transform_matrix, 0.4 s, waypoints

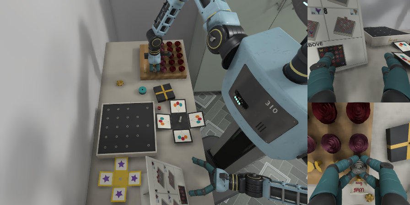R 200 -538 818, 0 0 -100, 34 94 0, 2, tips 19 -7 128, 19 11 130, -19 5 128, -19 -11 130. L 275 63 816, 80 -54 -26, -56 -83 0, 112, tips 19 66 131, 19 -66 131, -19 -66 131, -19 66 131. Base. Camera 483 142 1642, -20 -49 -85, -92 39 -1
right matrix: -0.940 0.340 0.000 0.200 0.340 0.940 0.001 -0.538 0.000 0.000 -1.000 0.818; gripper: 0.002; thumb: 0.019 -0.007 0.128; index: 0.019 0.011 0.130; middle: -0.019 0.005 0.128; ring: -0.019 -0.011 0.130
left matrix: 0.216 -0.561 0.799 0.275 -0.147 -0.828 -0.542 0.063 0.965 0.000 -0.261 0.816; gripper: 0.112; thumb: 0.019 0.066 0.131; index: 0.019 -0.066 0.131; middle: -0.019 -0.066 0.131; ring: -0.019 0.066 0.131
base: 0.000 0.000 0.000

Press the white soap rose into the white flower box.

right matrix: -0.940 0.340 -0.001 0.199 0.340 0.940 0.000 -0.537 0.001 0.000 -1.000 0.880; gripper: 0.000; thumb: 0.019 -0.005 0.127; index: 0.019 -0.002 0.124; middle: -0.019 -0.001 0.125; ring: -0.019 0.004 0.123
left matrix: 0.217 -0.561 0.799 0.274 -0.145 -0.828 -0.542 0.063 0.965 0.001 -0.261 0.816
